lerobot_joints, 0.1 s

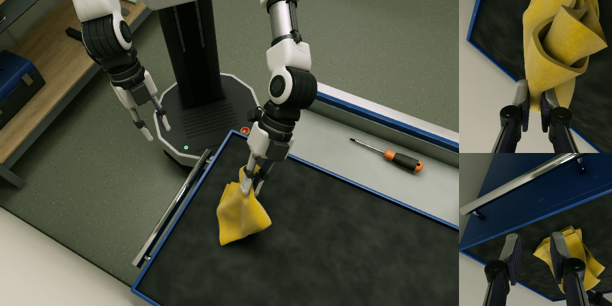R joints 148 -6 101 24 -27 -33, 627 -185 1118, 36 12 -93, -31 95 0, 30. L joints 113 -15 40 41 -44 -12, 809 -26 1088, 41 -50 -76, 18 87 -47, 9. Torso joints 700. Camera 1087 -117 1766, -47 9 -88, 28 96 -5
{"right_j1.pos": 148.1, "right_j2.pos": -6.3, "right_j3.pos": 100.8, "right_j4.pos": 23.6, "right_j5.pos": -27.3, "right_j6.pos": -33.2, "right_grip.pos": 31, "left_j1.pos": 113.1, "left_j2.pos": -15.2, "left_j3.pos": 40.3, "left_j4.pos": 41.4, "left_j5.pos": -44.1, "left_j6.pos": -11.7, "left_grip.pos": 10, "t1.pos": 699.7}

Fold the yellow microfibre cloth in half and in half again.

{"right_j1.pos": 148.1, "right_j2.pos": -6.3, "right_j3.pos": 100.8, "right_j4.pos": 23.6, "right_j5.pos": -27.3, "right_j6.pos": -33.2, "right_grip.pos": 31, "left_j1.pos": 110.8, "left_j2.pos": -12.3, "left_j3.pos": 41.6, "left_j4.pos": 44.3, "left_j5.pos": -43.0, "left_j6.pos": -17.5, "left_grip.pos": 6, "t1.pos": 699.7}
